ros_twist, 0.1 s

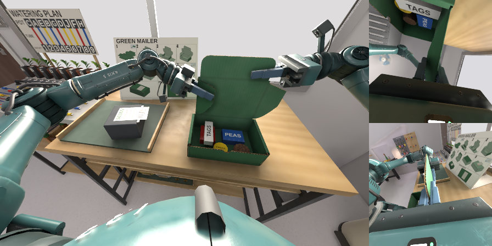R 492 -140 233, 0 98 -18, 100 0 -1, 2. L 482 -19 163, -2 -91 -41, 100 -1 -2, 21. Base. Head 8 43. Camera 111 12 371, 72 10 -68, 14 -99 0

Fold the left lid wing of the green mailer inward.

right_twist: {linear: {x: 0.000, y: 0.000, z: 0.000}, angular: {x: 0.00, y: 0.00, z: 0.00}}
right_gripper: {position: 0.000}
left_twist: {linear: {x: 0.000, y: 0.000, z: 0.000}, angular: {x: 0.00, y: 0.00, z: 0.00}}
left_gripper: {position: 0.021}
cmd_vel: {linear: {x: 0.000, y: 0.000}, angular: {z: 0.00}}
head: {pan: 0.00, tilt: 0.00}
